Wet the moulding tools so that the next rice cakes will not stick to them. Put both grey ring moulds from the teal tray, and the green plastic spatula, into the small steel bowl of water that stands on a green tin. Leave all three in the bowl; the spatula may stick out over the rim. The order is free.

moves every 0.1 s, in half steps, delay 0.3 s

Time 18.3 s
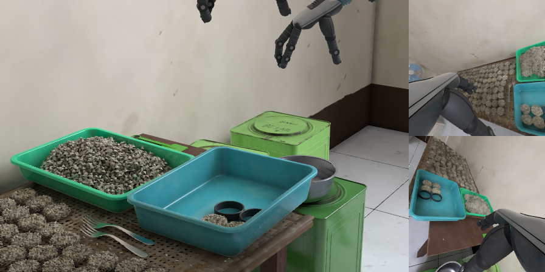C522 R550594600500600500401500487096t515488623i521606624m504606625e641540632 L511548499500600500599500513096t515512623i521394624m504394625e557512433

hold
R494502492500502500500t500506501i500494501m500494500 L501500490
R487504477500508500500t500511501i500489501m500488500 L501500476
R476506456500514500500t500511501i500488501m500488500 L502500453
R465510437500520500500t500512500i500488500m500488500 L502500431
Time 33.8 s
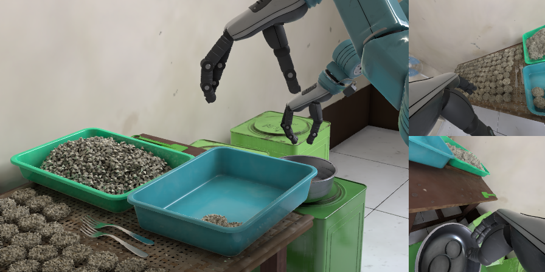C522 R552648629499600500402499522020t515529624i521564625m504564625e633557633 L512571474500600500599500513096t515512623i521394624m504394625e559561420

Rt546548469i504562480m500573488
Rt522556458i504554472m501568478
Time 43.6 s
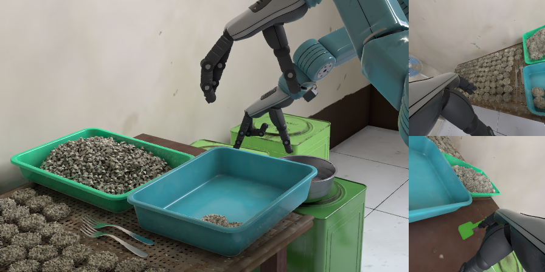C522 R525641597500600500402500521069t515489624i515603625m506544574e609572630 L512571474500600500599500513096t515512623i521394624m504394625e559561420

R474502508500466500500t500511491i500487485
R471502510500466500500t500513483i501489484
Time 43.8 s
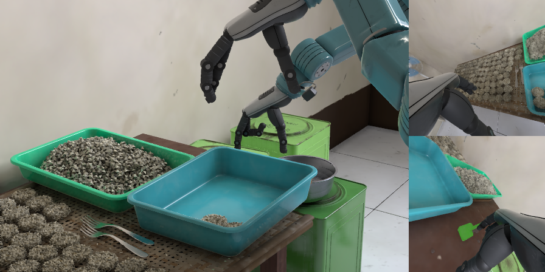C522 R524641598500600500401500516056t516498624i515594625m506544574e608571631 L512571474500600500599500513096t515512623i521394624m504394625e559561420

R471502510500464500500t500510485i501490490
R471502510500464500500t500509490i501490496
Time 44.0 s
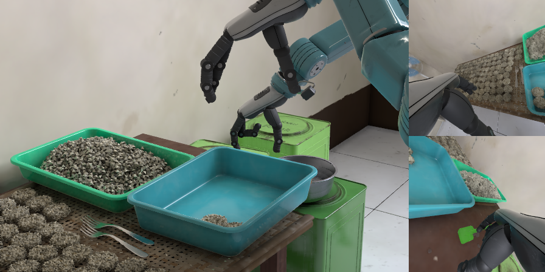C522 R521641599500600500400500504045t516504623i515585621m506544574e605568633 L512571474500600500599500513096t515512623i521394624m504394625e559561420

R472502509499464498500t501510496i501493499
R471502510499464498500t502511499i501495500
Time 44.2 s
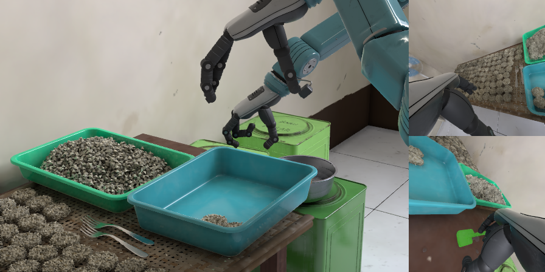C522 R518641600500600500400500491033t516513613i516578609m506544574e601564635 L512571474500600500599500513096t515512623i521394624m504394625e559561420

R471502510500464500500t501503500i501496500
R471502510498464501500i500497500
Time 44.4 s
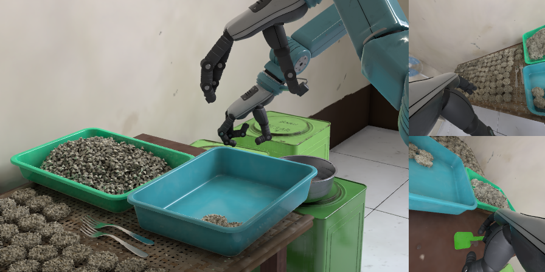C522 R516642600500600500402500481027t516517607i516573608m506544574e596560637 L512571474500600500599500513096t515512623i521394624m504394625e559561420

R472502512500464500500t500498500
R469502511500464500500t500502500
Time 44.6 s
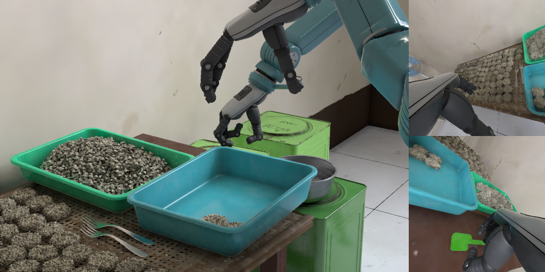C522 R512642602501600500406501466017t517525606i517569608m506544574e591557637 L512571474500600500599500513096t515512623i521394624m504394625e559561420

R471502507500464500500t500502500
R471502507498464501500t500504499i501495499m500500499
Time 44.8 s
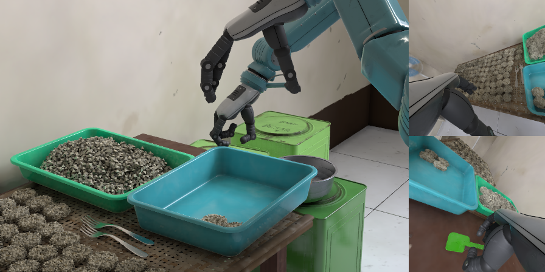C522 R510642602501600500410500457017t517524607i518567608m506544574e587556637 L512571474500600500599500513096t515512623i521394624m504394625e559561420

R473502506500464500500t500502500i500499500m500500501
R474502505500468500500t500504499i500497499m500500499
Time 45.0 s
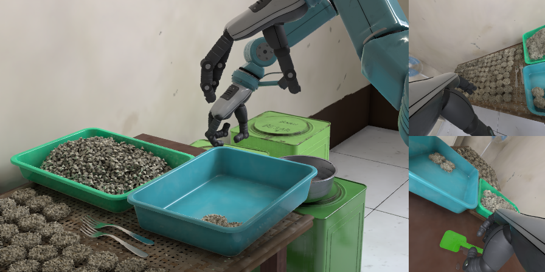C522 R507642604501600500416501446017t517524607i517567608m506544574e584557635 L512571474500600500599500513096t515512623i521394624m504394625e559561420

R480502506500476500500t500501500i500502500m500500501
R488502503500484500500
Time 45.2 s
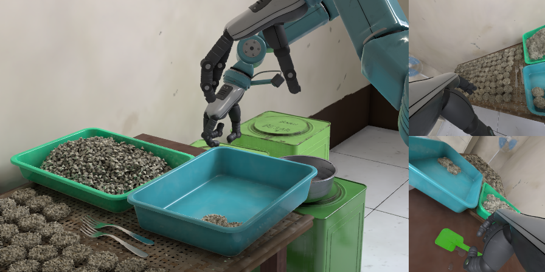C522 R503643605500600500426500433013t517526606i518565607m506544573e582560633 L512571474500600500599500513096t515512623i521394624m504394625e559561420

R494500502
hold
